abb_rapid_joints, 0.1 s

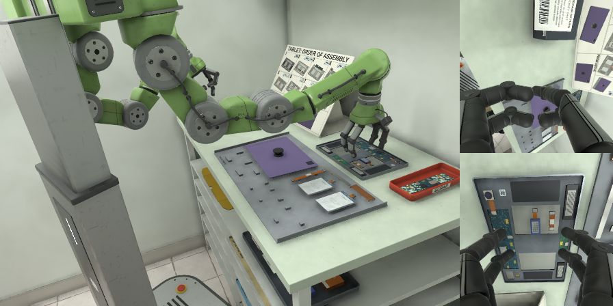R joints 27 25 46 36 134 137 -52, 580 -421 49, 4 8 -100, -91 42 -1, 79, tips 19 -51 147, 18 44 147, -18 42 146, -18 -44 147. L joints 4 -27 78 89 132 162 -94, 470 131 179, 35 -34 -87, 75 -45 48, 0, tips 0 0 147, 18 -11 108, -18 -11 108, -18 11 109. Torso joints 668. Base. Camera -306 -848 540, 58 68 -45, 72 -68 -12
T_ROB_R: MoveAbsJ [26.5,25.2,46.4,36.0,133.8,136.9,-51.8], vmax, fine, tool0;
T_ROB_R: g_MoveTo 79.3;
T_ROB_R: Set_thumb [18.7,-50.9,146.8];
T_ROB_R: Set_index [18.4,44.4,146.7];
T_ROB_R: Set_middle [-18.4,42.4,146.4];
T_ROB_R: Set_ring [-18.4,-44.1,146.5];
T_ROB_L: MoveAbsJ [3.9,-26.5,78.1,88.7,131.6,162.5,-93.8], vmax, fine, tool0;
T_ROB_L: g_MoveTo 0.0;
T_ROB_L: Set_thumb [-0.1,-0.3,147.1];
T_ROB_L: Set_index [18.4,-11.1,108.5];
T_ROB_L: Set_middle [-18.4,-11.0,108.2];
T_ROB_L: Set_ring [-18.4,11.0,108.6];
Set_torso [667.7];
Set_base [0.0,0.0,0.0];

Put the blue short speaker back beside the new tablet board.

T_ROB_R: MoveAbsJ [26.4,24.6,46.1,36.7,134.2,136.4,-51.4], vmax, fine, tool0;
T_ROB_R: g_MoveTo 62.0;
T_ROB_R: Set_thumb [18.7,-42.9,146.8];
T_ROB_R: Set_index [18.4,32.4,146.7];
T_ROB_R: Set_middle [-18.4,30.4,146.4];
T_ROB_R: Set_ring [-18.4,-32.1,146.5];
T_ROB_L: Set_thumb [-0.2,-0.3,147.1];
T_ROB_L: Set_index [18.4,-11.5,108.4];
T_ROB_L: Set_middle [-18.4,-10.8,107.9];
T_ROB_L: Set_ring [-18.4,11.1,108.8];
Set_base [0.1,0.0,0.0];
